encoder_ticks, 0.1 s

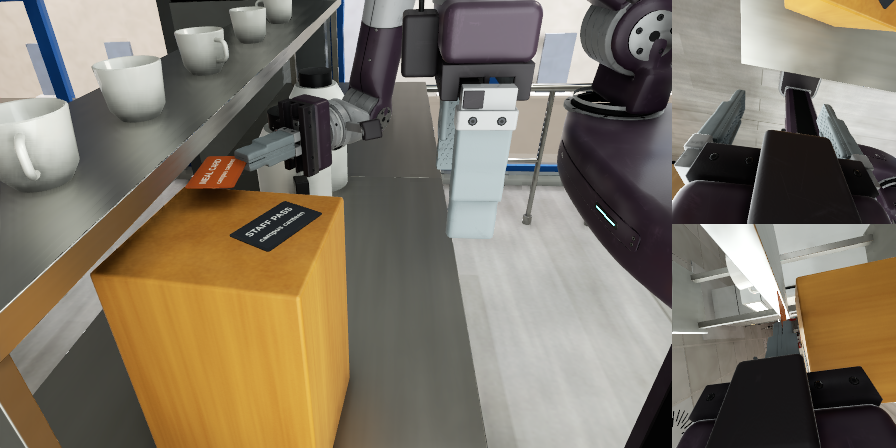R joints -4 44 20 103 -51 -82 100, 552 19 325, 58 81 0, 0 0 -100, 0. L joints 6 0 -1 128 0 54 -6, 328 218 394, 0 0 -100, 0 -100 0, 94. Torso joints 893. Camera 376 530 546, 12 -85 -52, -99 -12 -4
2001,2552,2272,3225,1468,1117,3184,0,2119,2044,2031,3505,2048,2660,1977,94,893

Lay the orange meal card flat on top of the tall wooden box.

1989,2573,2279,3213,1482,1108,3170,0,2119,2044,2031,3505,2048,2660,1977,94,893
